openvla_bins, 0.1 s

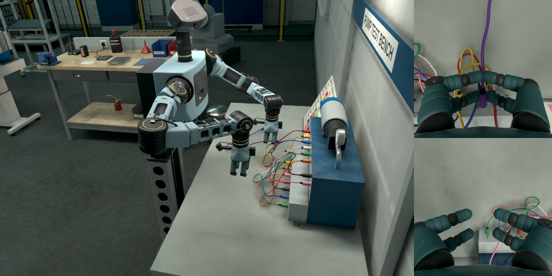R 128 136 1212, 6 86 50, 26 -50 83, 29, tips 19 -23 109, 19 23 109, -19 23 109, -19 -23 109. L 309 28 1560, 5 86 51, 29 -50 82, 0, tips 19 5 108, 19 -6 108, -19 -12 108, -19 12 107. Base. Camera 917, -6 -86 -50

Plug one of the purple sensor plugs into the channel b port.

128 128 128 128 128 128 67 128 128 128 128 128 128 128 128 128 128 128 128 132 139 129 128 128 128 0 128 128 128 128 128 128 128 128 128 128 128 128 128 128 128
